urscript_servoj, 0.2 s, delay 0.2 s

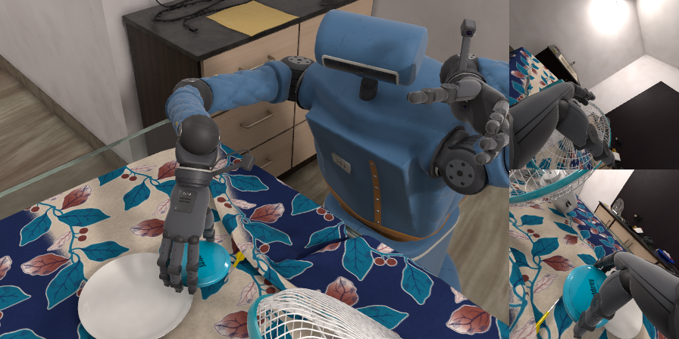R joints 125 10 -75 71 75 -71 33, 745 47 829, 2 9 -100, 85 52 6, 96, tips 16 -15 121, 29 109 122, 6 110 123, -18 103 121. L joints 32 126 59 144 -116 104 5, 483 305 1137, 99 -9 14, -10 -100 0, 96, tips 17 13 122, 29 -106 124, 6 -107 125, -18 -107 121. Torso joints 31. Camera 1067 548 1501, -53 -58 -62, -74 67 0
servoj([2.1754, 0.1731, -1.3107, 1.2442, 1.3050, -1.2419, 0.5710]) # right
rq_move(0) # right
set_thumb([0.016, -0.015, 0.121]) # right
set_index([0.029, 0.109, 0.122]) # right
set_middle([0.006, 0.110, 0.123]) # right
set_ring([-0.018, 0.103, 0.121]) # right
servoj([0.5554, 2.1905, 1.0283, 2.5055, -2.0205, 1.8107, 0.0807]) # left
rq_move(0) # left
set_thumb([0.017, 0.013, 0.122]) # left
set_index([0.029, -0.106, 0.124]) # left
set_middle([0.006, -0.107, 0.125]) # left
set_ring([-0.018, -0.107, 0.121]) # left
set_torso([0.031])

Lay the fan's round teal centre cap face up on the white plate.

servoj([2.1895, 0.0754, -1.3697, 0.9141, 1.2276, -1.1685, 0.5937]) # right
rq_move(9) # right
set_thumb([0.017, -0.006, 0.124]) # right
set_index([0.029, 0.103, 0.124]) # right
set_middle([0.006, 0.107, 0.124]) # right
set_ring([-0.018, 0.104, 0.121]) # right
servoj([0.5586, 2.1900, 1.0303, 2.5034, -2.0185, 1.8106, 0.0772]) # left
set_torso([0.030])
